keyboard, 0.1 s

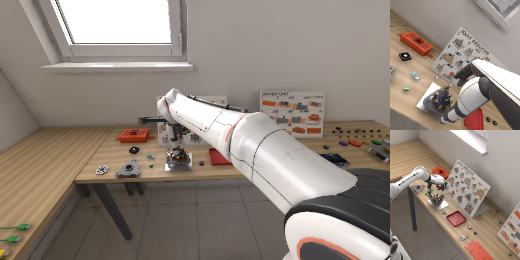R -85 434 551, 1 100 6, -6 -6 100, 108, tips 21 -5 178, 28 137 180, 7 111 174, -14 57 94, -30 55 85. Base. Camera 586, 0 56 83, 100 0 0

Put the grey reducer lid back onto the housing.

> z28 middle 0 6 -2
